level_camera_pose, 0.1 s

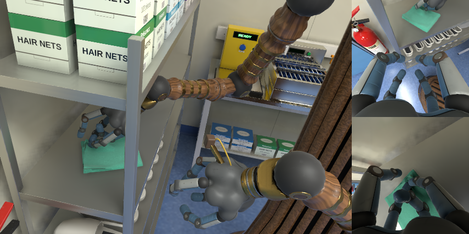R -206 597 736, -69 71 -15, 69 71 15, 0, tips 0 -45 179, 7 0 176, 0 -26 113, -10 0 178. L 89 516 467, -58 70 41, 0 -50 86, 45, tips 0 32 179, 33 0 179, 0 -32 179, -33 0 179. Camera 1571, 6 54 84, 99 -12 0
R449649434431571485569571515000t500500500i500500500m500500500r500500500 L522629367442570541500450586045t500500500i500500500m500500500r500500500

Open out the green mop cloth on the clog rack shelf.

R449647434431571485569571515000i496500498m500500501r502500499
